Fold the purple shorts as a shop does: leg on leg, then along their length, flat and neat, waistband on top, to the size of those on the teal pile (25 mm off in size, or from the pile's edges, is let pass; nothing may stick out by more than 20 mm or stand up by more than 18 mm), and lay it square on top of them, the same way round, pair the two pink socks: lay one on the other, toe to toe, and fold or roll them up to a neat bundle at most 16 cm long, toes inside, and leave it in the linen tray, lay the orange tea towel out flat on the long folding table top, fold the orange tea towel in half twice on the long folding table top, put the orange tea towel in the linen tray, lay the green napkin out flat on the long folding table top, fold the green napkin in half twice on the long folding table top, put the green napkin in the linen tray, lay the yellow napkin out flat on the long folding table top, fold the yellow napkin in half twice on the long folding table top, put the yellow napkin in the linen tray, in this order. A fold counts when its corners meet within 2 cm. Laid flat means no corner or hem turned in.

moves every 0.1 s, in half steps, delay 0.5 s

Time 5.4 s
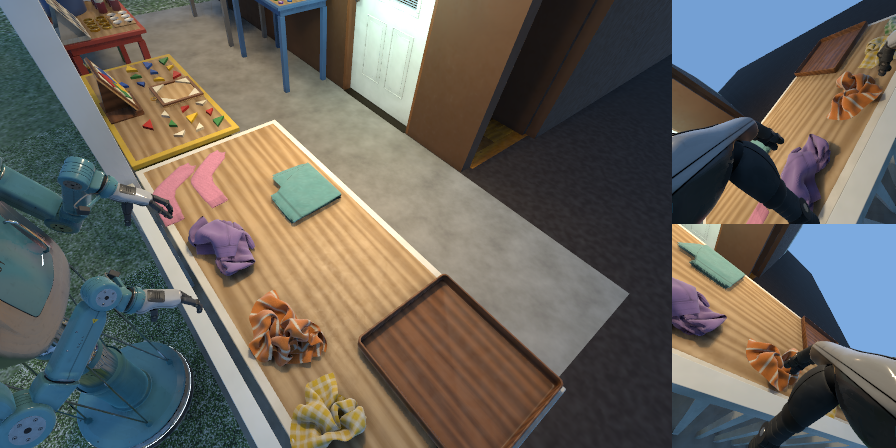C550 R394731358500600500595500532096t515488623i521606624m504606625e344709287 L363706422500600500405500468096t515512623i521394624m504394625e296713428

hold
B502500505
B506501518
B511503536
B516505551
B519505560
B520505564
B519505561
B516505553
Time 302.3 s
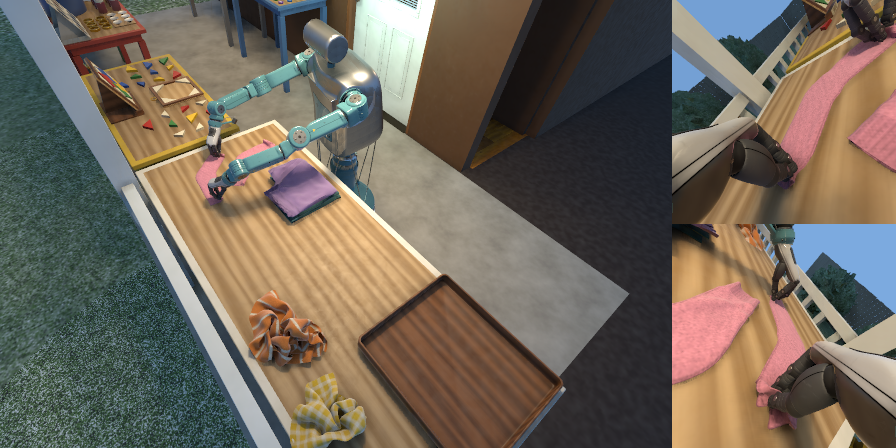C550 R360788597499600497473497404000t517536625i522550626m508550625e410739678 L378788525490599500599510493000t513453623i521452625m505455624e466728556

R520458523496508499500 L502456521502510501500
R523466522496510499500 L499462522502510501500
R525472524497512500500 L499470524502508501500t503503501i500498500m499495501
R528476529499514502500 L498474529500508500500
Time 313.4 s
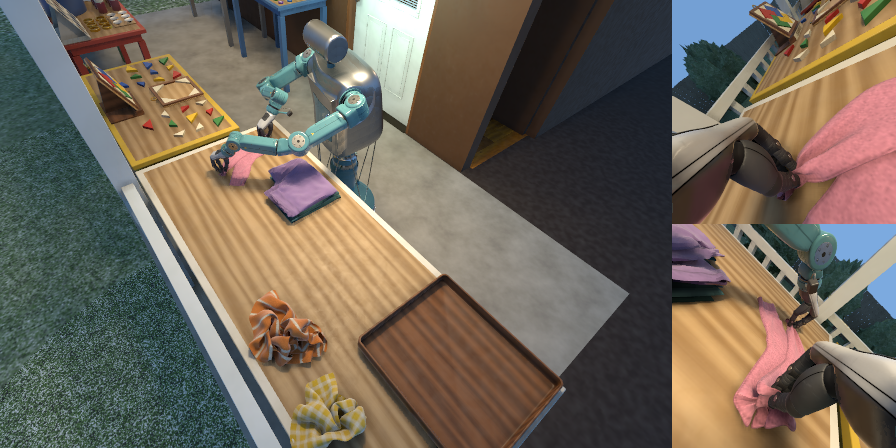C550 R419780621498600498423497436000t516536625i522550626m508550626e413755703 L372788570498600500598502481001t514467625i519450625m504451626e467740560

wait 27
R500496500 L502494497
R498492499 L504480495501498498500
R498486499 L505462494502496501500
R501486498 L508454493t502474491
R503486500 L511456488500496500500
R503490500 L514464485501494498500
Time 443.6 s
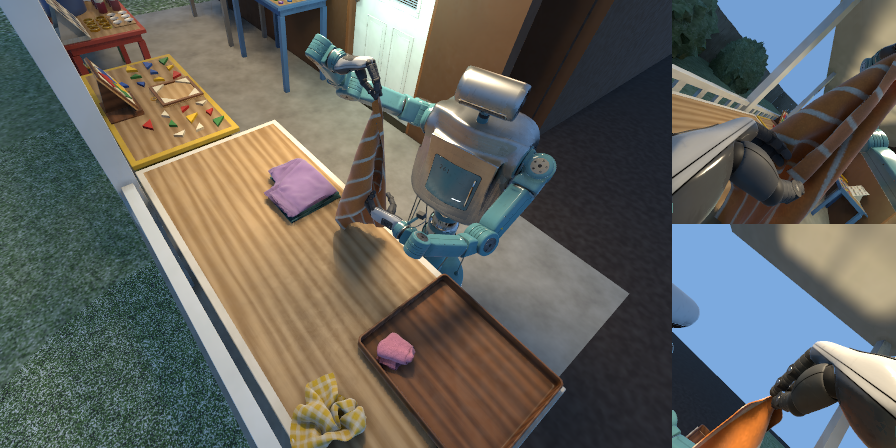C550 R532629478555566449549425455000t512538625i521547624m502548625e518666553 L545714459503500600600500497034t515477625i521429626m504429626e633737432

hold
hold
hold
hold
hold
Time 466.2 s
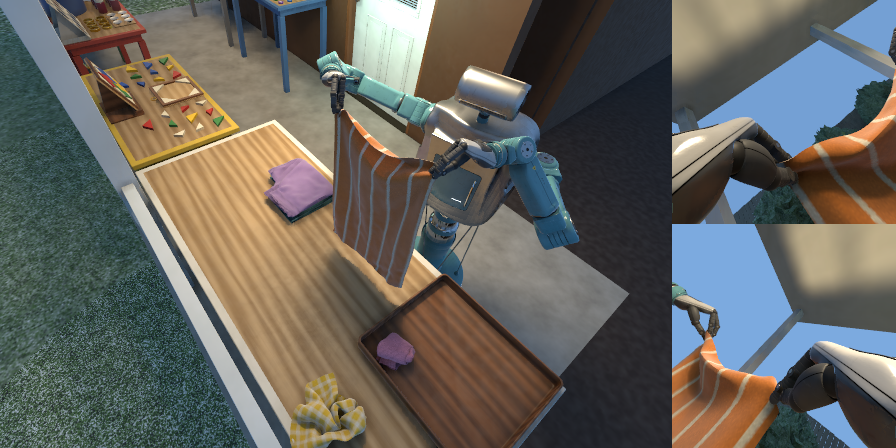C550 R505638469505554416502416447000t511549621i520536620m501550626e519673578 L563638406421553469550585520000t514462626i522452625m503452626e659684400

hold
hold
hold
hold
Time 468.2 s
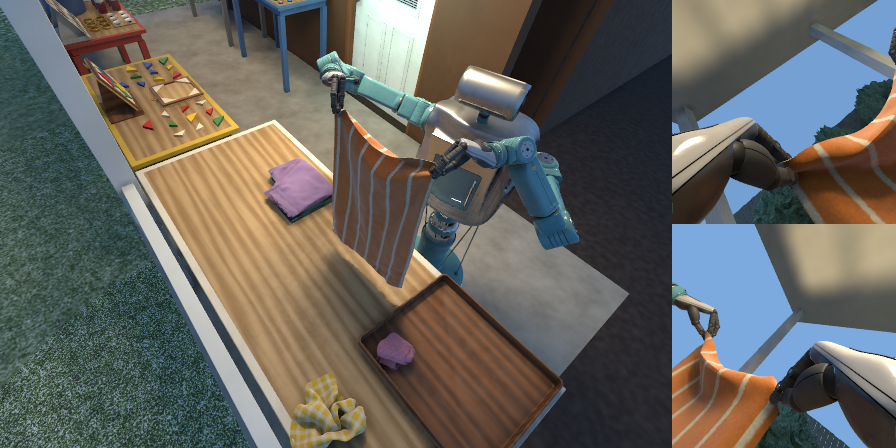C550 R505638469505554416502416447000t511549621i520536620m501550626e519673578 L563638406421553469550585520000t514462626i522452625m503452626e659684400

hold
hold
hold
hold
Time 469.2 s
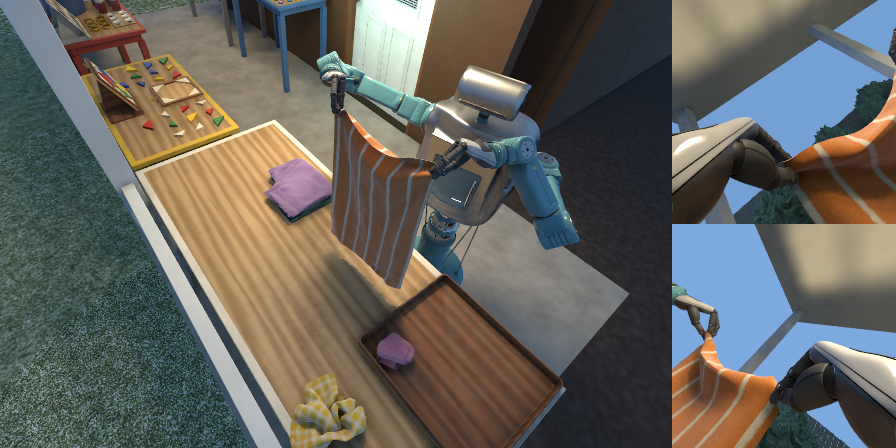C550 R505638469505554416502416447000t511549621i520536620m501550626e519673578 L563638406421553469550585520000t514462626i522452625m503452626e659684400

L497502498 B532492487
B545489483
B551488480
R498500499 B550488480
B543490483
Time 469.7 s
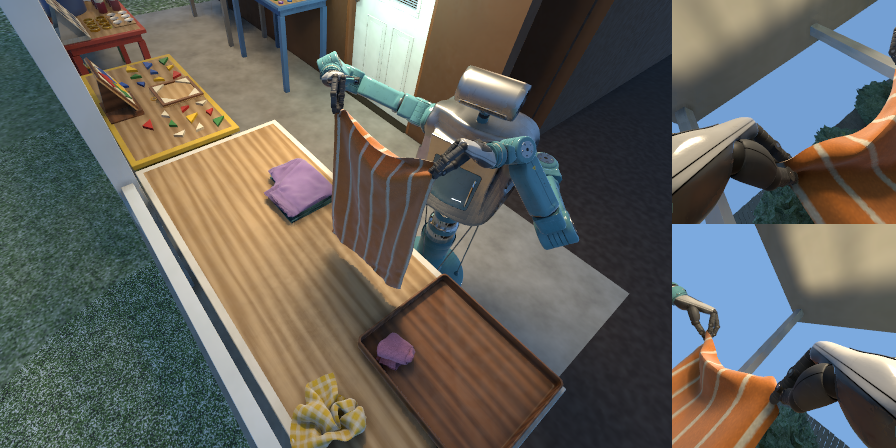C550 R505637469504553416502415447000t511549621i520536620m501550626e517673577 L562638406421553469549585519000t514462626i522452625m503452626e655684399

B530493489
B514496495
hold
hold
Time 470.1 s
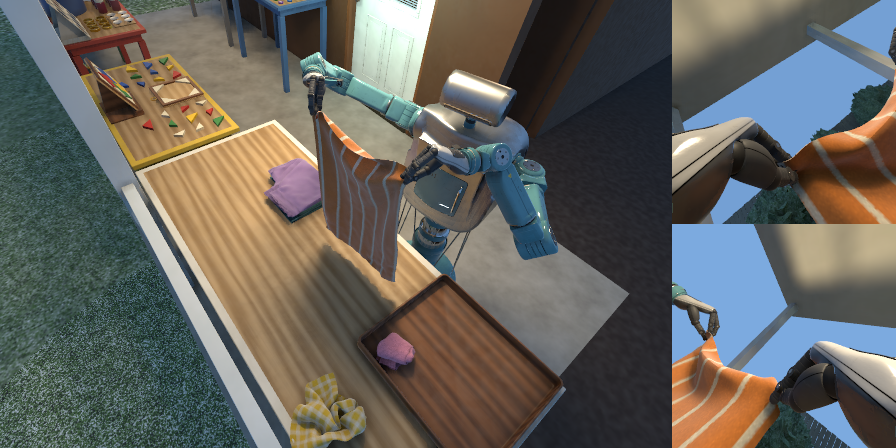C550 R484638465500554416499416446000t511550621i520536620m501550626e503673573 L538638399420554474551584517000t514462626i522452625m503452626e630684387

hold
hold
hold
hold
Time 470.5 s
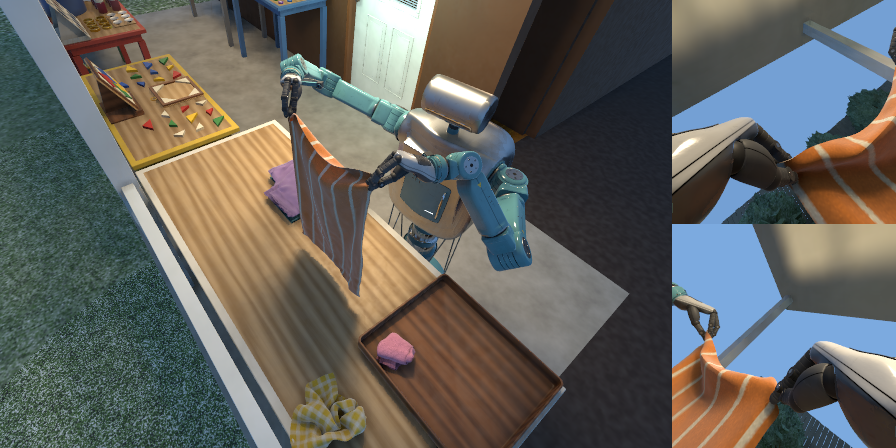C550 R472638463498554416498416446000t511550621i520536620m501550626e496673571 L524638395419554476551584515000t514462626i522452625m503452626e620684382

hold
hold
hold
hold
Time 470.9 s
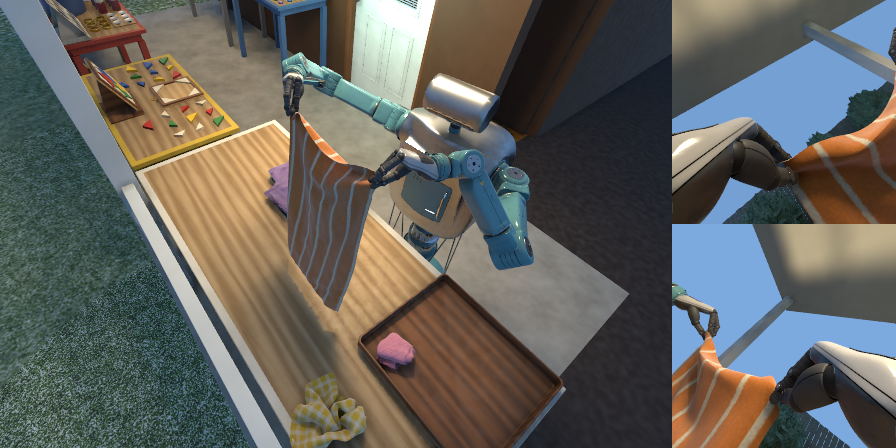C550 R473638464498554416498416446000t511550621i520536620m501550626e497673571 L525638396419553476551585515000t514462626i522452625m503452626e620684382

hold
hold
hold
hold
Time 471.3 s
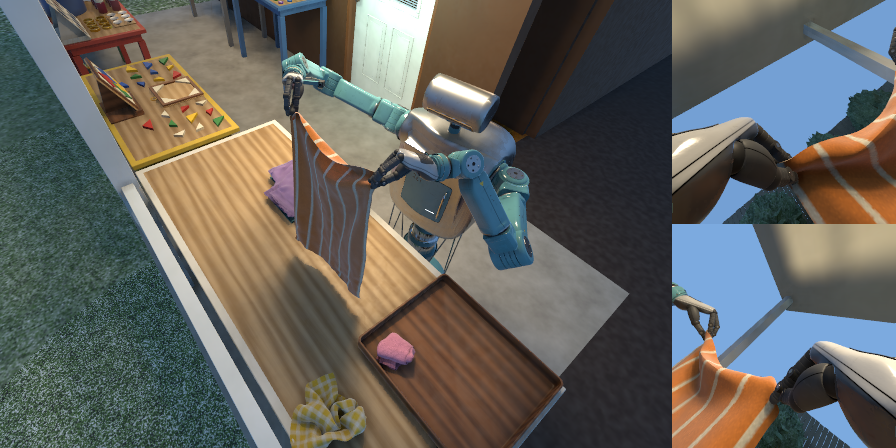C550 R474638464497554416498416447000t511550621i520536620m501550626e497673571 L525638396419553476551585515000t514462626i522452625m503452626e620684382

hold
hold
hold
hold
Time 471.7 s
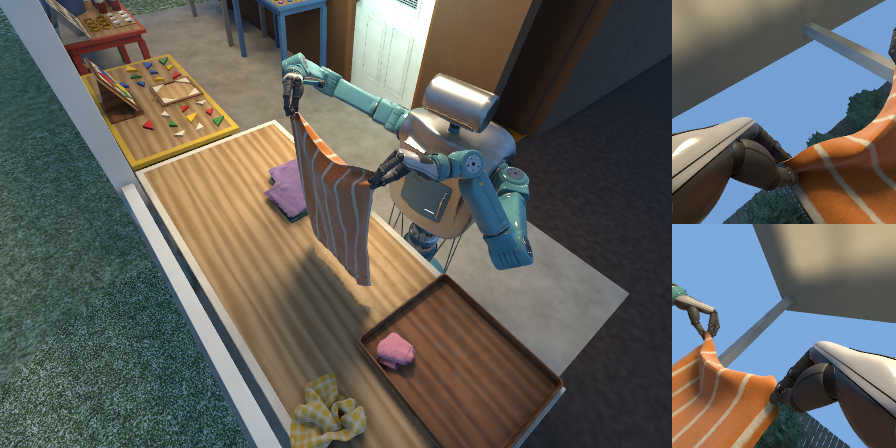C550 R474638464497554416498416447000t511550621i520536620m501550626e497673571 L525638396419553476551585515000t514462626i522452625m503452626e620684382

hold
hold
hold
hold
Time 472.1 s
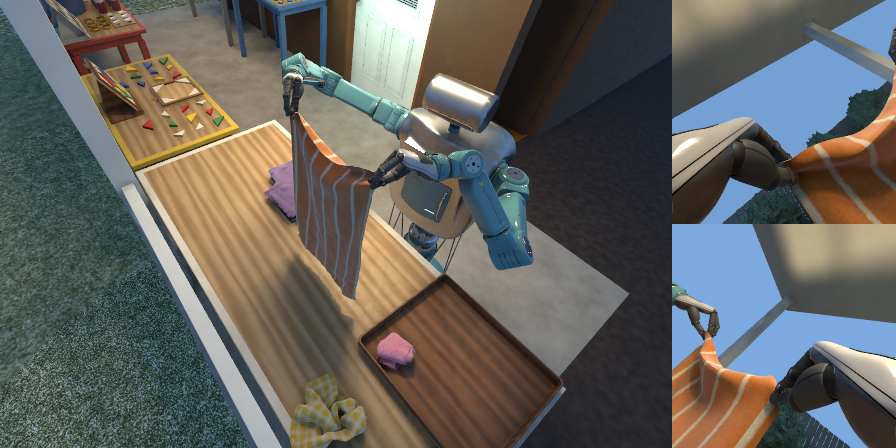C550 R474638464497554416498416447000t511550621i520536620m501550626e497673571 L525638396419553476551585515000t514462626i522452625m503452626e620684382

hold
hold
hold
hold
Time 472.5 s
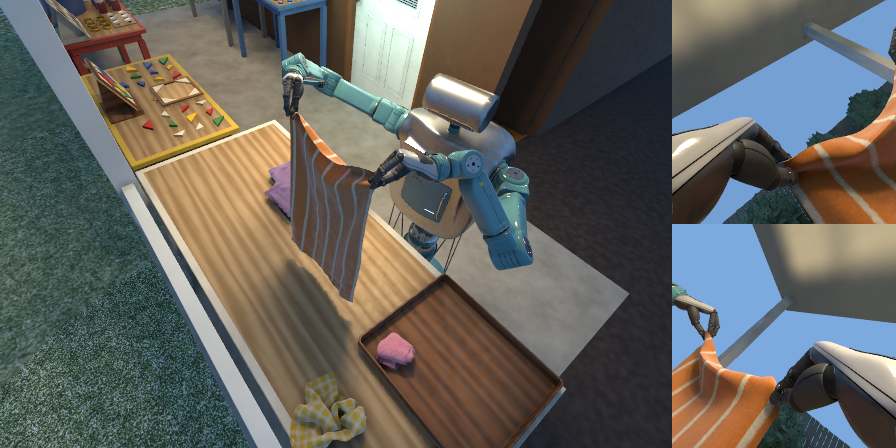C550 R474638464497554416498416447000t511550621i520536620m501550626e497673571 L525638396419553476551585515000t514462626i522452625m503452626e620684382

hold
hold
hold
hold
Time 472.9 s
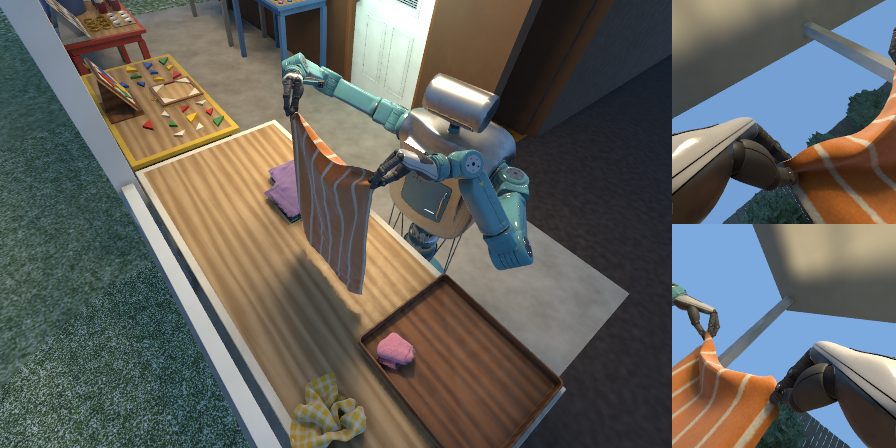C550 R474638464497554416498416447000t511550621i520536620m501550626e497673571 L525638396419553476551585515000t514462626i522452625m503452626e620684382

hold
hold
hold
hold
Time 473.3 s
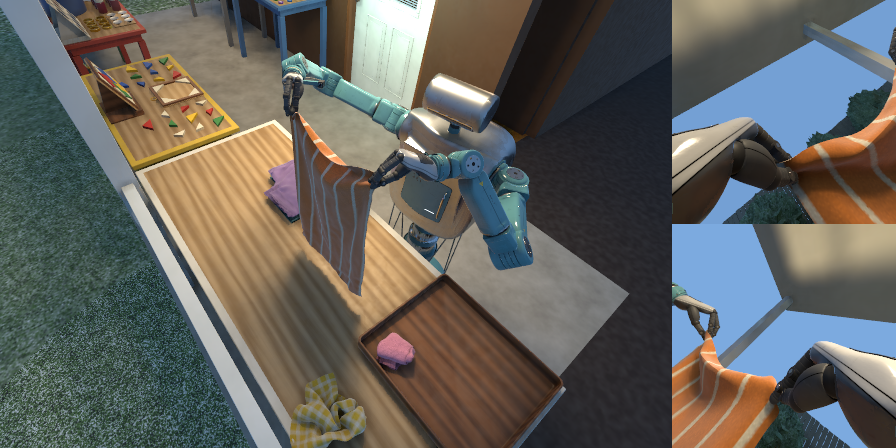C550 R474638464497554416498416447000t511550621i520536620m501550626e497673571 L525638396419553476551585515000t514462626i522452625m503452626e620684382

hold
hold
hold
hold
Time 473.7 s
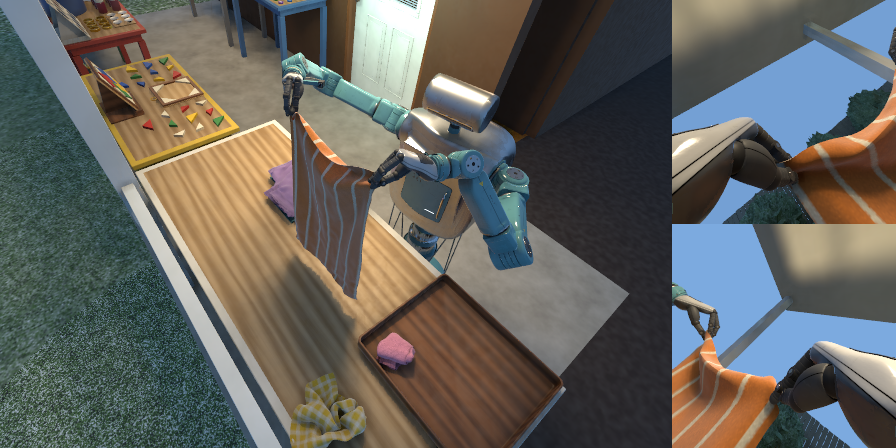C550 R474638464497554416498416447000t511550621i520536620m501550626e497673571 L525638396419553476551585515000t514462626i522452625m503452626e620684382

hold
hold
hold
hold
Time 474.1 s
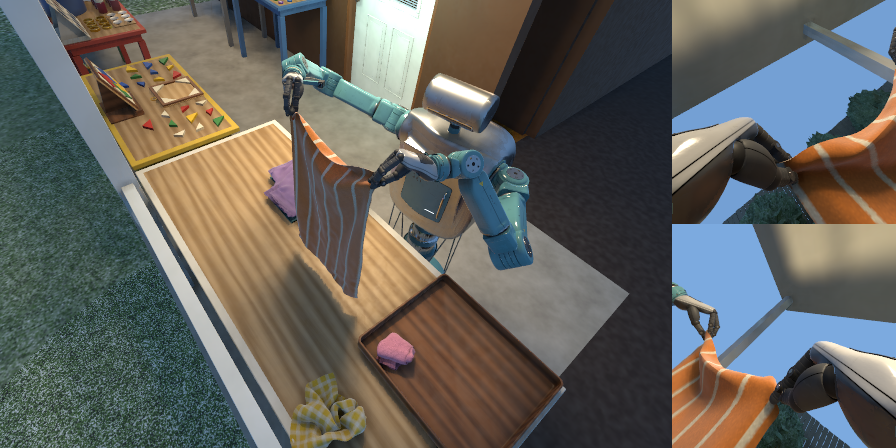C550 R474638464497554416498416447000t511550621i520536620m501550626e497673571 L525638396419553476551585515000t514462626i522452625m503452626e620684382

hold
hold
hold
hold
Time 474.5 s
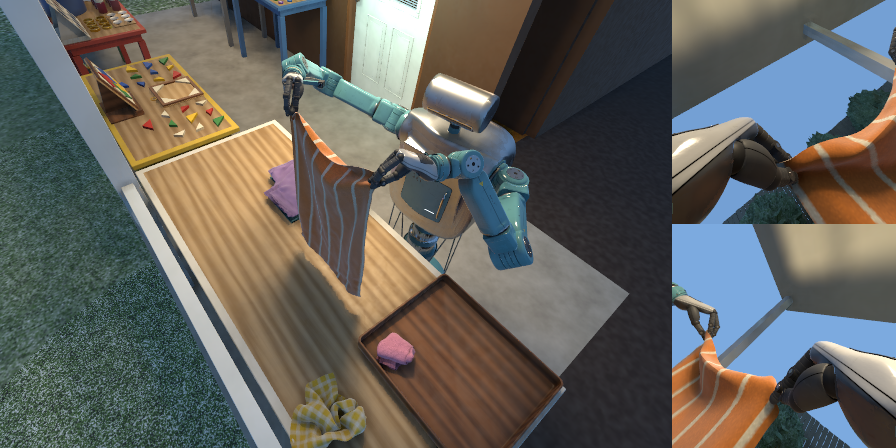C550 R474638464497554416498416447000t511550621i520536620m501550626e497673571 L525638396419553476551585515000t514462626i522452625m503452626e620684382

hold
hold
hold
hold
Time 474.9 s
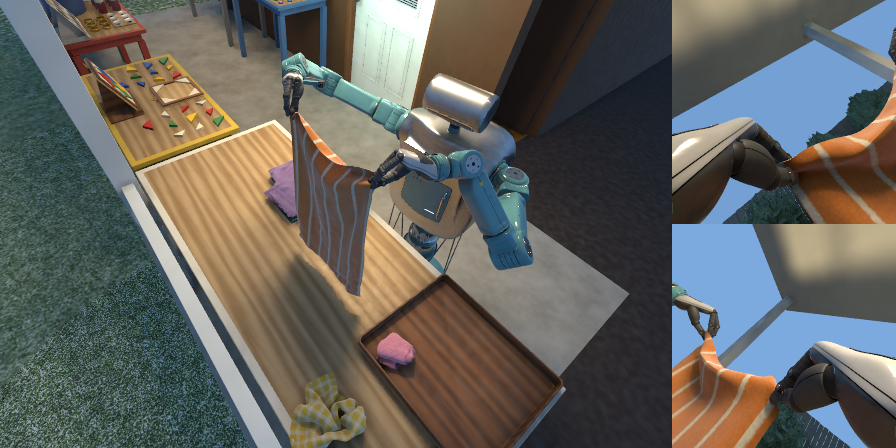C550 R474638464497554416498416447000t511550621i520536620m501550626e497673571 L525638396419553476551585515000t514462626i522452625m503452626e620684382

hold
hold
hold
hold
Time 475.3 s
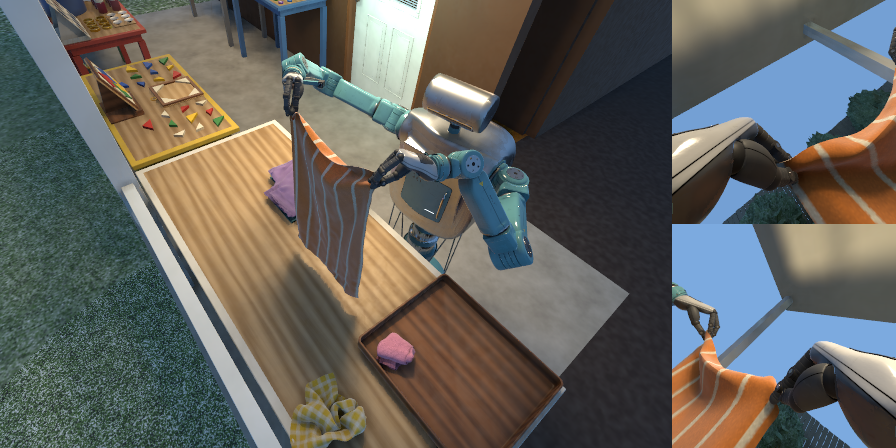C550 R474638464497554416498416447000t511550621i520536620m501550626e497673571 L525638396419553476551585515000t514462626i522452625m503452626e620684382

hold
hold
hold
hold
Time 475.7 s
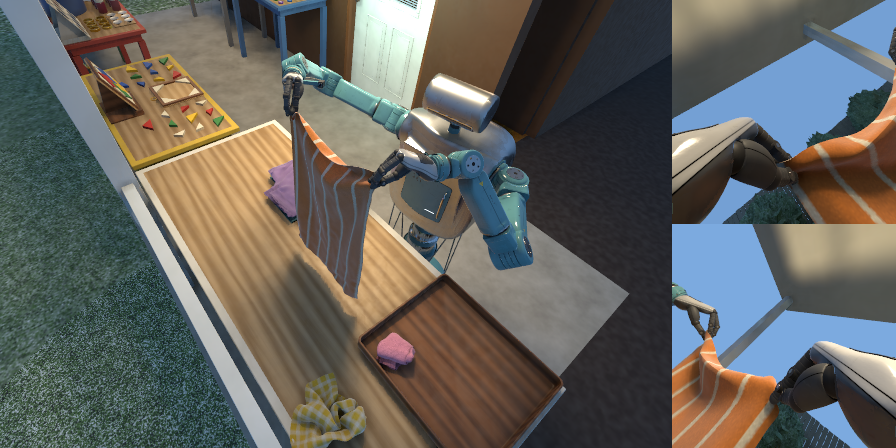C550 R474638464497554416498416447000t511550621i520536620m501550626e497673571 L525638396419553476551585515000t514462626i522452625m503452626e620684382

hold
hold
hold
hold
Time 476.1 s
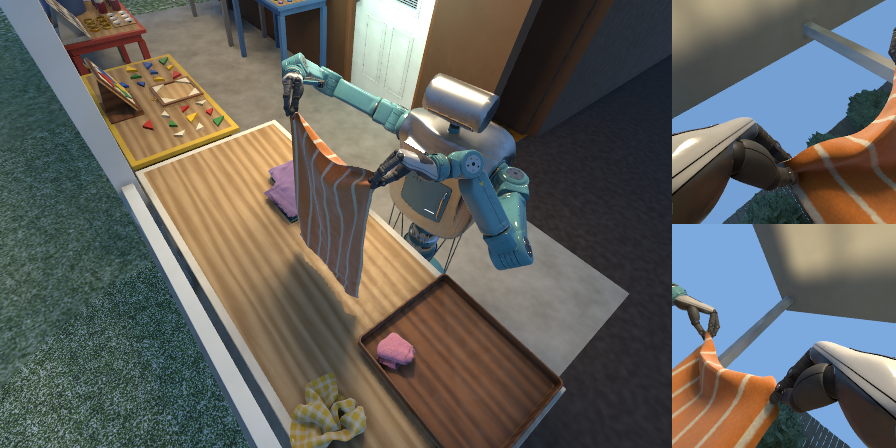C550 R474638464497554416498416447000t511550621i520536620m501550626e497673571 L525638396419553476551585515000t514462626i522452625m503452626e620684382

hold
R503500502 L502500501
R517502518497500500500 L503500510
R533504540494500501500 L507500520
R551508561490500500500 L509502534
R565508577487500500500 L510502543
R571508581487498500500 L511504546
R573506580487498500500 L511506546501500498500
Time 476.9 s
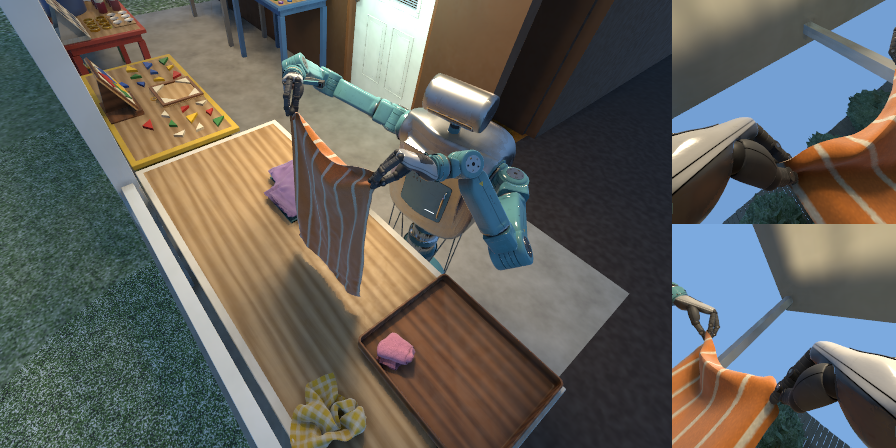C550 R474638464497553415498415447000t511550621i520536620m501550626e497674573 L525638396419553476551585515000t514462626i522452625m503452626e620684382

R573506580487498500500 L512506544
R569506577487498500500 L511504541
R557504561490498500500 L509504534
R540504540494498501500 L505504524
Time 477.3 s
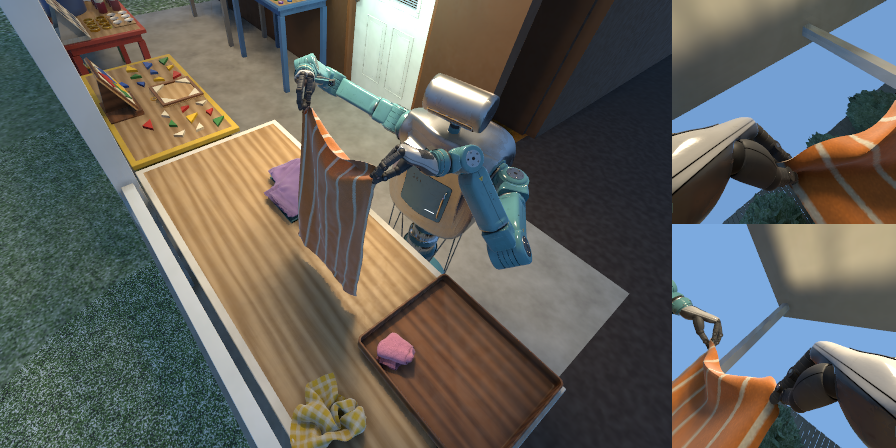C550 R485639477497547412498412453000t511550621i520536620m501550626e504682587 L527639403419553476551585515000t514462626i522452625m503452626e618684383

R521502518497498500500 L502502511
hold
hold
R499500502
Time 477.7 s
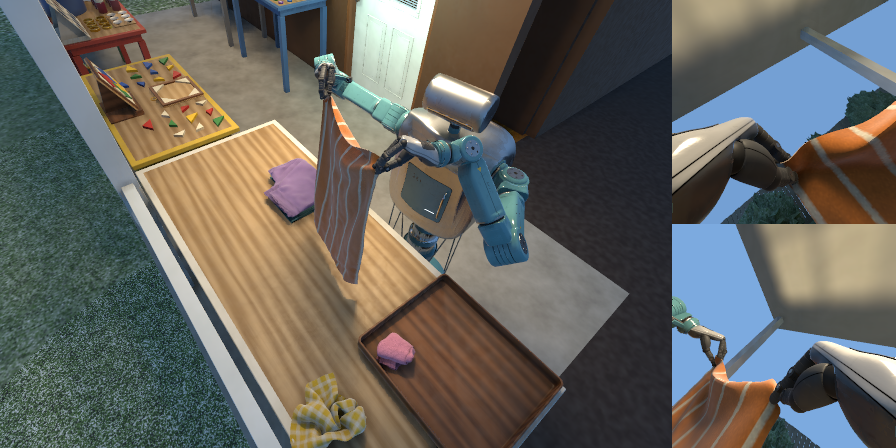C550 R500640493497538408499407462000t511550621i520536620m501550626e514693599 L530640413419554476551584516000t514462626i522452625m503452626e616682384

hold
hold
hold
hold
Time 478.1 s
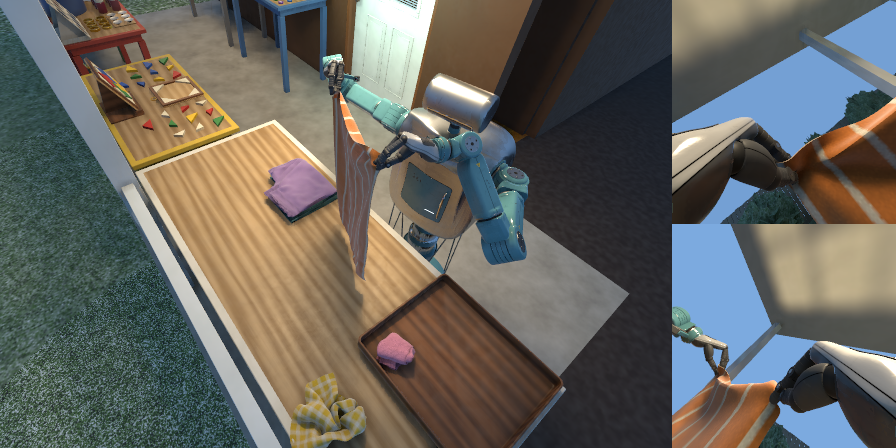C550 R504640497497536407499407464000t511550621i520536620m501550626e516696600 L530640415419554476552584516000t514462626i522452625m503452626e615682385

hold
hold
Re496506495
hold
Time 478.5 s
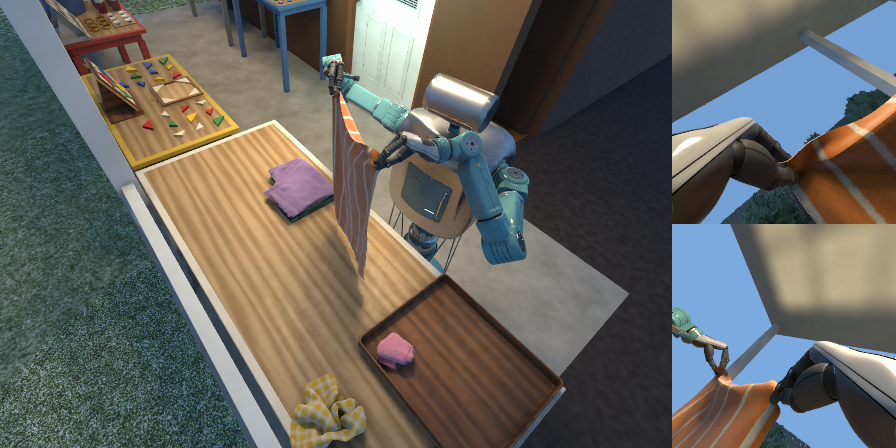C550 R504640497498536407499407464000t511550621i520536620m501550626e516696600 L530640415419554476552584516000t514462626i522452625m503452626e615682385

Re490512490 Le499500502
hold
Re490512487
Re488514486
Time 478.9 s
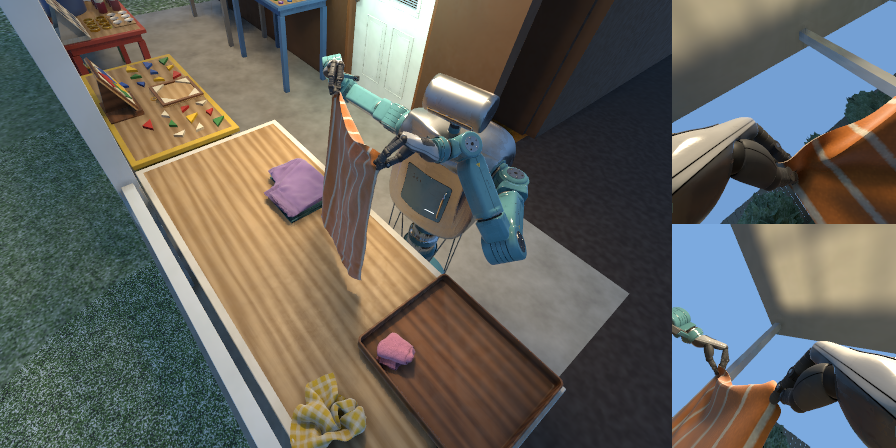C550 R504640497498536407499407464000t511550621i520536620m501550626e516696600 L530640415419554476552584516000t514462626i522452625m503452626e615682385

hold
Re490512490
Re486516485
Re485516484
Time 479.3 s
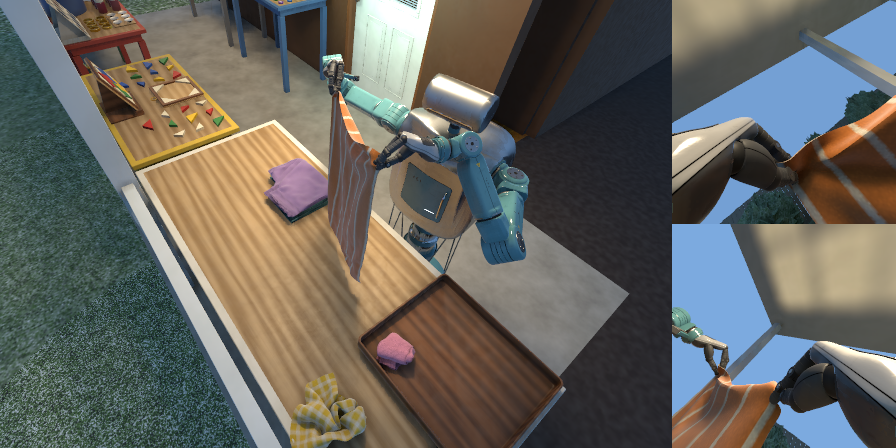C550 R504640497498536407499407464000t511550621i520536620m501550626e514698598 L530640415419554476552584516000t514462626i522452625m503452626e615682385

Re486514485 Le506494499
Re486516482
Re486516479
Re482518477
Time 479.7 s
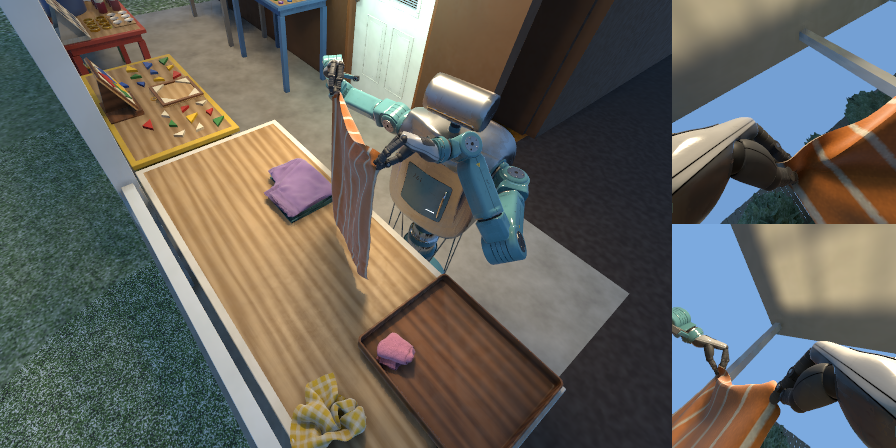C550 R504640497498536407499407464000t511550621i520536620m501550626e511701596 L530640415419554476552584516000t514462626i522452625m503452626e615682385

Re480520473
Re480522467
Re479522462
Re482518467
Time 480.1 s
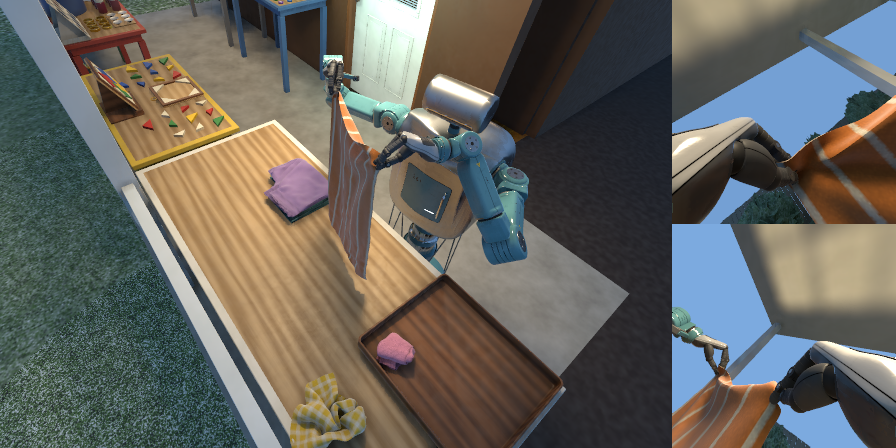C550 R504640497498536407499407464000t511550621i520536620m501550626e508704592 L530640415419554476552584516000t514462626i522452625m503452626e616681385

hold
hold
hold
hold
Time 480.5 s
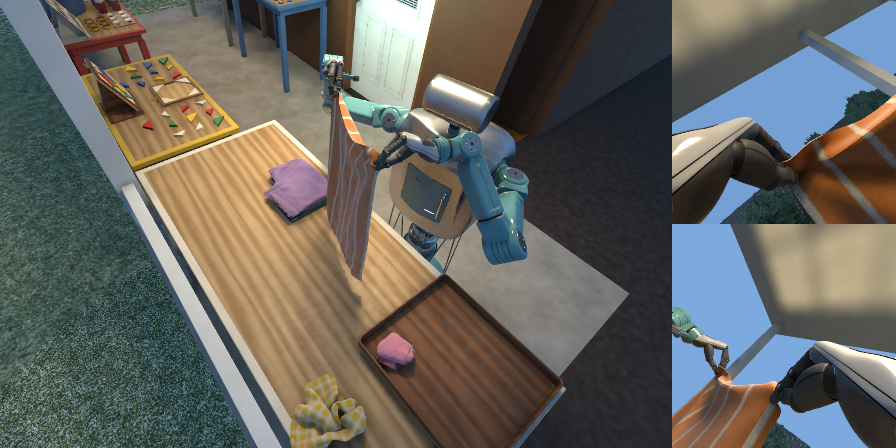C550 R504640497498536407499407464000t511550621i520536620m501550626e504709585 L530640415419554476552584516000t514462626i522452625m503452626e616681385

hold
hold
hold
R488500483500502500500 L500500490
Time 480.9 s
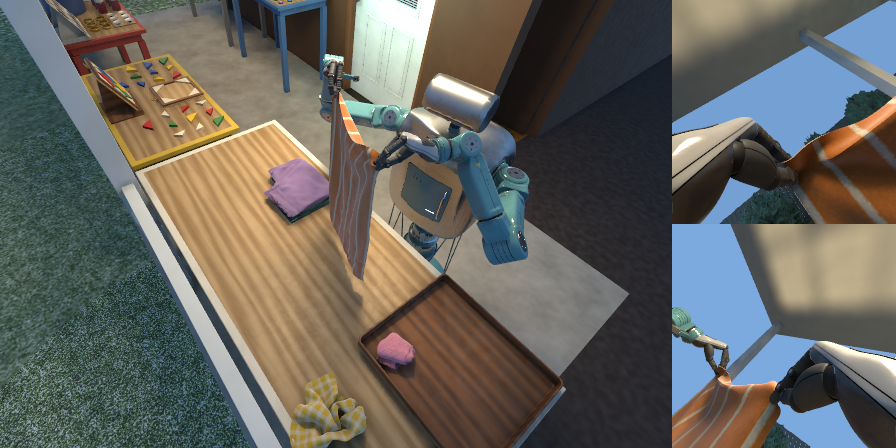C550 R504640497498536407499407464000t511550621i520536620m501550626e503710583 L530640415419554476552584516000t514462626i522452625m503452626e616681385

R474500465503504500500 L497500478
R459500449504504501500 L492500467499498502500
R449500441503504500500e494448505 L491500463
R440502440503506500500e480466477 L487500460499498502500
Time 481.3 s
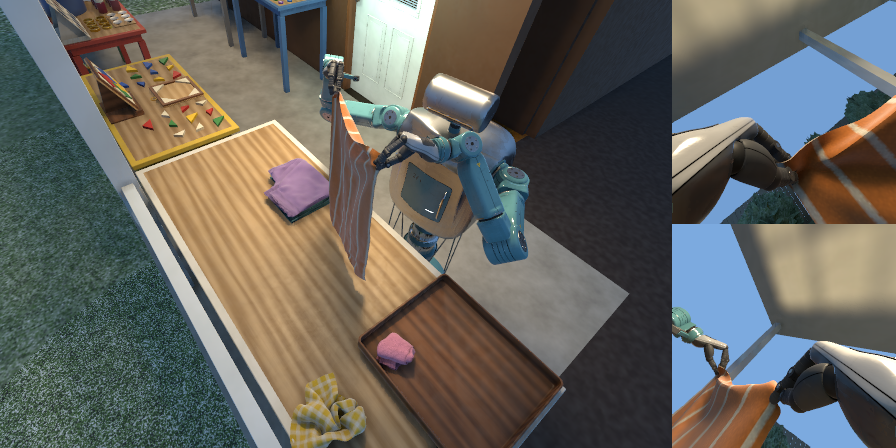C550 R504640497498536407499407464000t511550621i520536620m501550626e503710583 L530640415419554476552584516000t514462626i522452625m503452626e616681385

R434500438503508500500 L483502457500498503500
R435500433503508500500 L478502453
R437504430503506500500 L472502451500498503500
R435504431504506501500 L467502450498498503500
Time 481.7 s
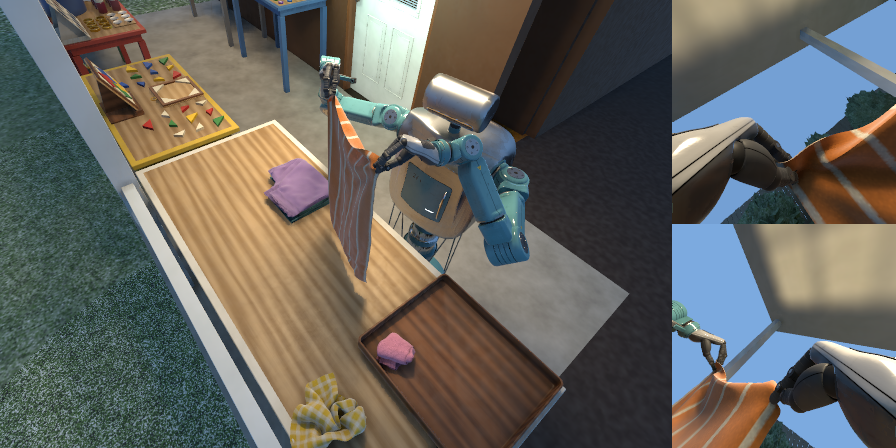C550 R497640489496538408498408462000t511550621i520536620m501550626e503701585 L529640410419553475551585516000t514462626i522452625m503452626e618683383

R431502433504508501500 L465502451498498503500
R429500434503508500500 L462502451
R429500434503508500500 L461502453500498503500
R427502435506508499500 L455504453500496503500
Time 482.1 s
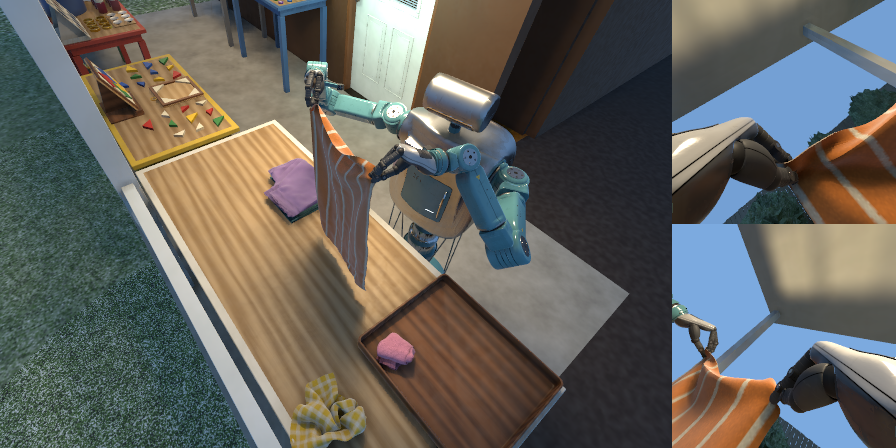C550 R484641476492540409496409460000t511550621i520536620m501550626e495699572 L525640401419553474550585516000t514462626i522452625m503452626e619685383

R423502437503508500500 L449506454498496503500
R424508438503512500500 L442506454498496503500
R426512439500514500500 L437510450499494504500
R426514442500516500500 L431512448499492504500e459494521
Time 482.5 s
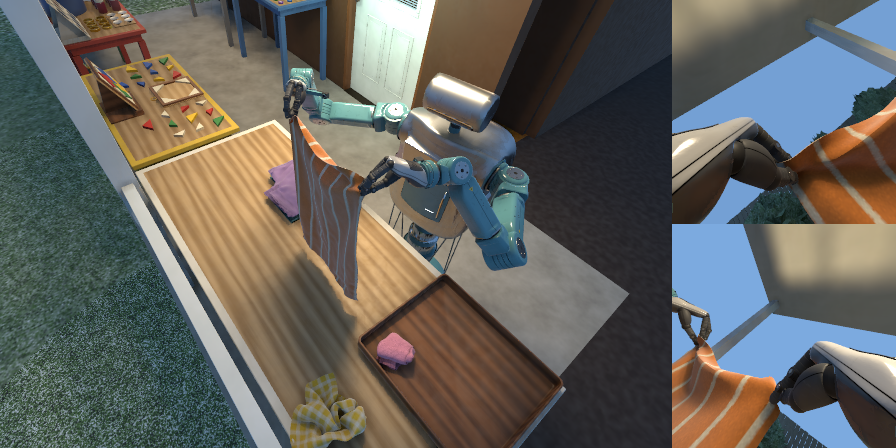C550 R469641462488543411494410457000t511550621i520536620m501550626e490699555 L517640390418551473548586516000t514462626i522452625m503452626e616687384

R426516442500516500500e503484440 L427518447498492503500
R425520441500516500500 L419520444496492505500
R423520442497516500500 L413520442498492506500
R431522448499514502500 L423522447499492504500
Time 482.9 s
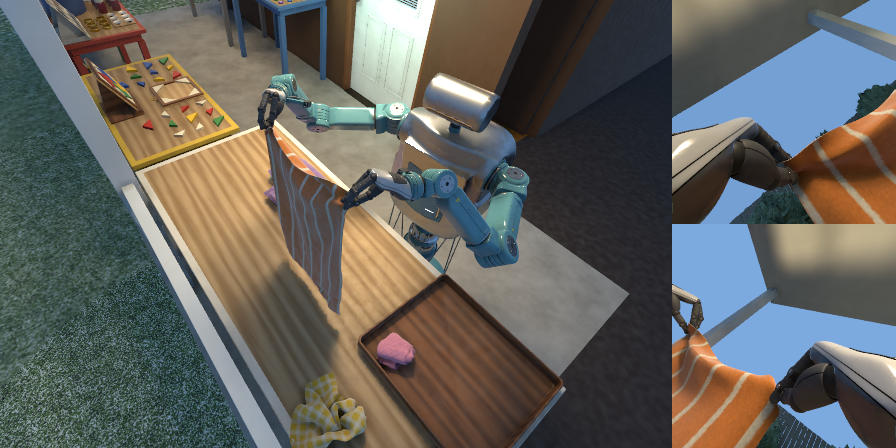C550 R453643449482546413491411455000t511550621i520536620m501550626e488695540 L506642380418550470547587517000t514462626i522452625m503452626e609687387

R447516460500512500500 L439516459
R471508476 L465510473498496503500
R488504489
hold
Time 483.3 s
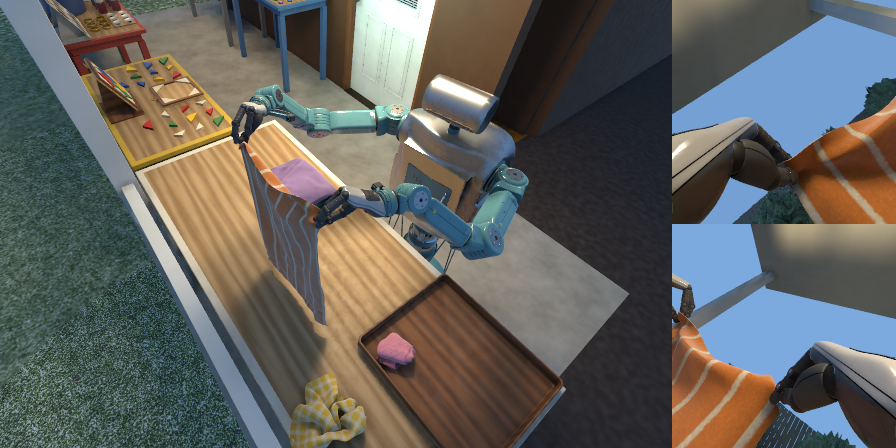C550 R437646438473546415486411456000t511550621i520536620m501550626e490691526 L490646369419547465543588518000t514462626i522452625m503452626e598684395

R501500498500502500500 L498498499
R500500500
hold
hold
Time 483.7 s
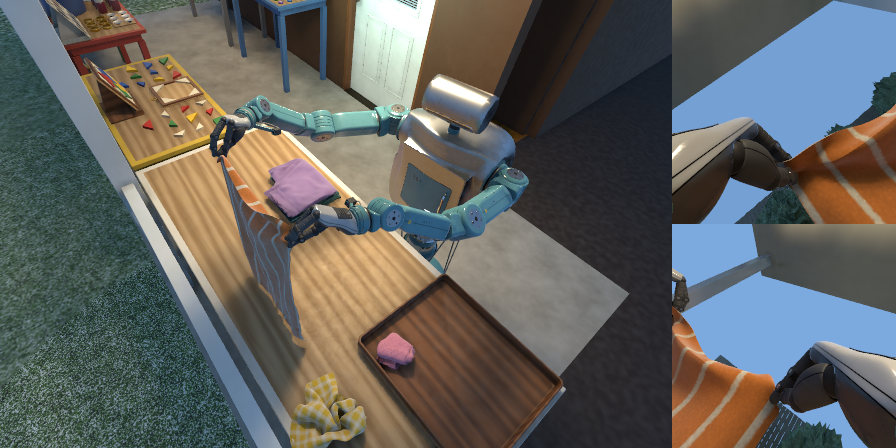C550 R428649431468546417484411457000t511550621i520536620m501550626e492687518 L479649361419545462541589519000t514462626i522452625m503452626e590679403

hold
R503498500
hold
hold
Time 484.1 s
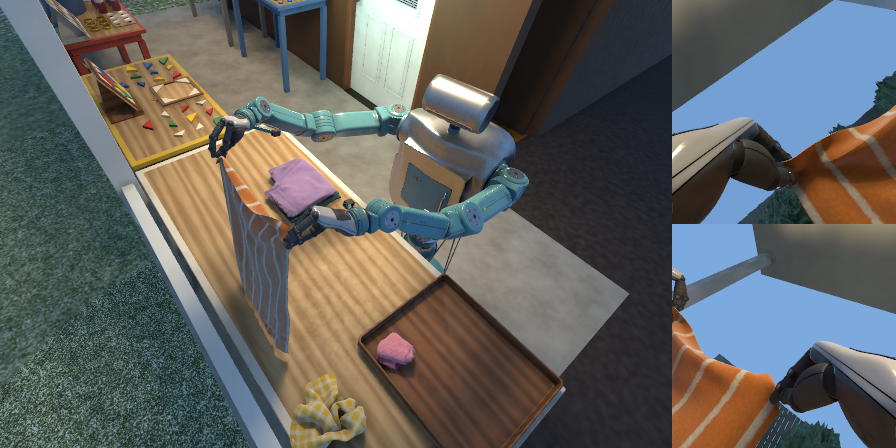C550 R427649430467546417483411458000t511550621i520536620m501550626e492687518 L479649361419545462541589519000t514462626i522452625m503452626e590679403

hold
hold
hold
R500500500
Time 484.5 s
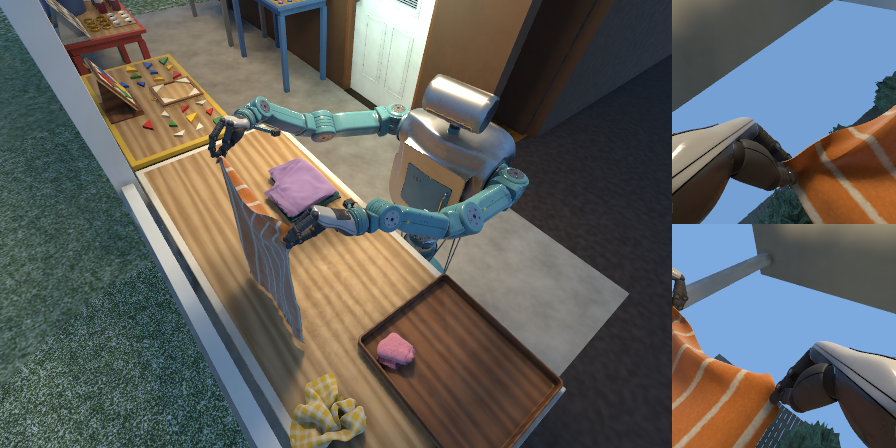C550 R428649430467546417483411458000t511550621i520536620m501550626e492687519 L479648361419545462541589519000t514462626i522452625m503452626e590679403

hold
hold
hold
hold
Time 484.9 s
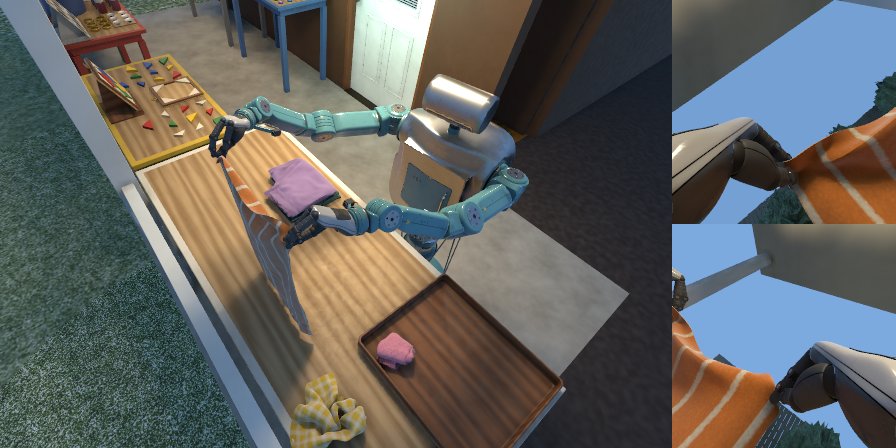C550 R428649430467546417483411458000t511550621i520536620m501550626e492687519 L479648361419545462541589519000t514462626i522452625m503452626e590679403

hold
hold
hold
hold
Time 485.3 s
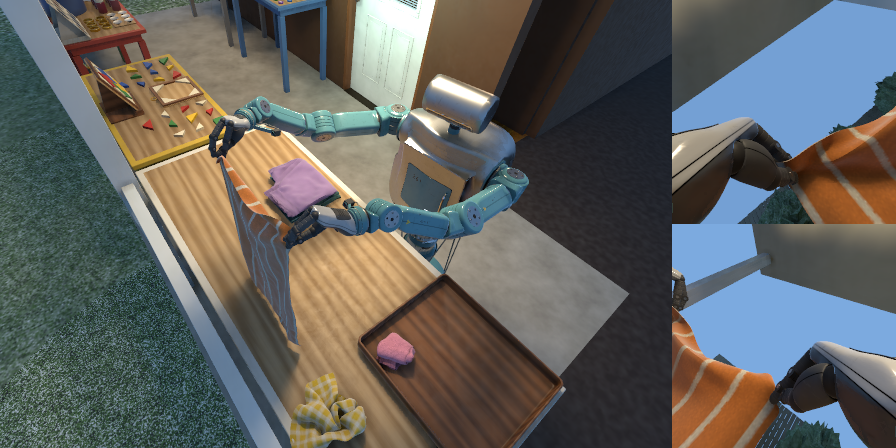C550 R428649430467546417483411458000t511550621i520536620m501550626e492687519 L479648361419545462541589519000t514462626i522452625m503452626e590679403

hold
hold
hold
hold
